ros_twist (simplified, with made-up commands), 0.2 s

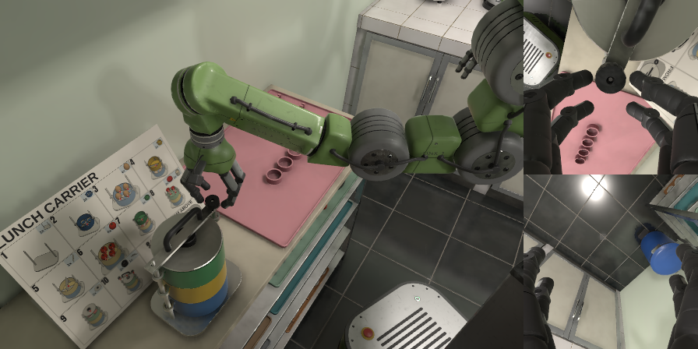R 409 -397 201, 0 0 -100, 42 91 0, 126, tips 18 -74 147, 18 74 147, -18 74 147, -18 -74 147. L 359 557 244, 0 0 -100, 72 69 0, 36, tips 19 26 146, 18 -26 146, -18 -26 146, -18 26 146. Base. Camera -148 760 859, 59 -37 -72, -53 -85 0

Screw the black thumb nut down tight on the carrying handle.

right_twist: {linear: {x: 0.000, y: 0.000, z: 0.000}, angular: {x: 0.00, y: 0.00, z: 0.00}}
right_gripper: {position: 0.126}
right_thumb: {thumb_x: 0.000, thumb_y: 0.000, thumb_z: 0.000}
right_index: {index_x: 0.000, index_y: 0.000, index_z: 0.000}
right_middle: {middle_x: 0.000, middle_y: 0.000, middle_z: 0.000}
right_ring: {ring_x: 0.000, ring_y: 0.000, ring_z: 0.000}
left_twist: {linear: {x: 0.010, y: 0.010, z: -0.004}, angular: {x: 0.03, y: -0.02, z: 0.69}}
left_gripper: {position: 0.036}
left_thumb: {thumb_x: 0.000, thumb_y: 0.000, thumb_z: 0.000}
left_index: {index_x: 0.000, index_y: 0.000, index_z: 0.000}
left_middle: {middle_x: 0.000, middle_y: 0.000, middle_z: 0.000}
left_ring: {ring_x: 0.000, ring_y: 0.000, ring_z: 0.000}
cmd_vel: {linear: {x: 0.000, y: 0.000}, angular: {z: 0.00}}
